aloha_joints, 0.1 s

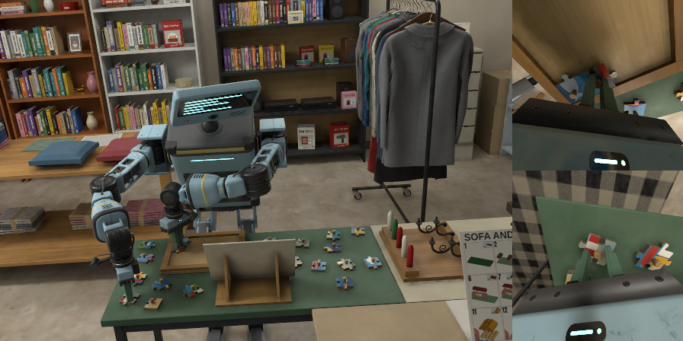R joints 115 25 -90 53 -93 84 -83, 670 -250 22, 0 0 -100, -93 -37 1, 26. L joints 120 -8 -98 90 -92 82 -31, 389 -131 36, 0 0 -100, 77 -63 0, 11. Torso joints 330. Base. Camera 1976 233 962, -93 -3 -38, -1 100 -6
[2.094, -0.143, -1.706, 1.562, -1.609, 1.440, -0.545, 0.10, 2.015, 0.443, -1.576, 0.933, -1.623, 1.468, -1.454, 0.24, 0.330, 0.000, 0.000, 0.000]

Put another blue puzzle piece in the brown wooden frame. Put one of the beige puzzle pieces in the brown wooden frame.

[2.093, -0.143, -1.708, 1.562, -1.611, 1.438, -0.536, 0.23, 2.016, 0.444, -1.576, 0.933, -1.623, 1.468, -1.454, 0.00, 0.330, 0.000, 0.000, 0.000]
